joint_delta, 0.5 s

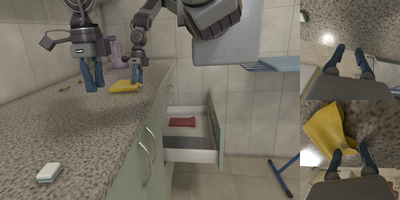R joints 131 35 40 130 33 -9 8, 318 -125 925, 6 31 -95, -17 -93 -32, 42. L joints 152 52 43 130 73 -30 -22, 297 269 1015, 0 0 -100, 0 -100 0, 25. Torso joints 471. Base. Camera 72 664 1115, 23 -92 -33, -97 -21 -9

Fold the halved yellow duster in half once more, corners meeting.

R504507499522504525539501 L501500500501500500500500 B500500500
